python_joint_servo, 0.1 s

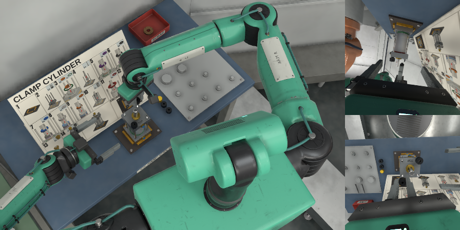R joints 84 20 -96 104 -97 83 -116, 510 -3 182, 0 0 -100, -35 94 0, 20. L joints 44 64 -84 114 -5 21 54, 464 135 137, 26 -94 -21, 96 26 0, 110. Torso joints 765. Base. Camera -90 230 1436, 36 -22 -91, -46 -89 4
right.servo_j([1.468, 0.350, -1.681, 1.810, -1.701, 1.451, -2.030])
right.gripper.move(0.020)
left.servo_j([0.767, 1.109, -1.470, 1.983, -0.084, 0.364, 0.949])
left.gripper.move(0.110)
torso.move(0.765)
base.move(0.000, 0.000, 0.000)

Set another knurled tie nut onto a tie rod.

right.servo_j([1.462, 0.349, -1.686, 1.807, -1.709, 1.444, -2.034])
right.gripper.move(0.012)
left.servo_j([0.766, 1.109, -1.470, 1.982, -0.084, 0.365, 0.949])
